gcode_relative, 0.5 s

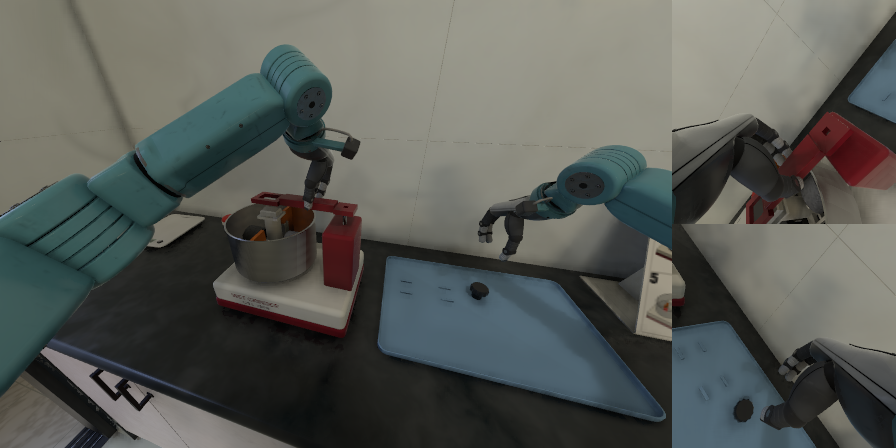R 611 -358 163, 0 0 -100, 100 2 0, 53, tips 16 13 125, 21 81 126, 5 80 125. L 625 47 273, 7 21 -97, -96 28 -1, 26, tips 15 -21 124, 21 -62 125, 4 -63 126. Base. Head 0 29. Camera 194 0 454, 87 0 -49, 0 -100 0

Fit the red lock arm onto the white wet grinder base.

T2 G91 G1 X2.6 Y0.2 Z-3.8 A-0.3 B-0.7 C0.1 S11.5
